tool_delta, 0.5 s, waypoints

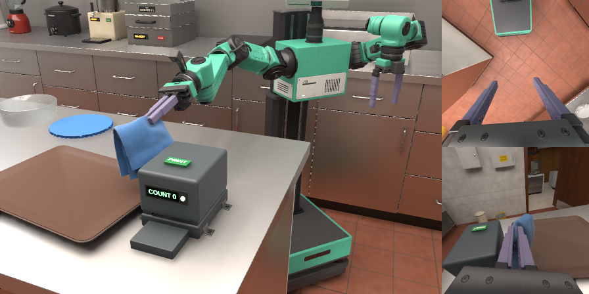R -158 309 842, -45 26 -85, -84 21 51, 8. L 517 396 1231, 0 100 0, 92 0 40, 80. Camera 486, 0 41 91, 100 0 0

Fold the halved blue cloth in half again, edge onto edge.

R500500500500500500493 L500500500
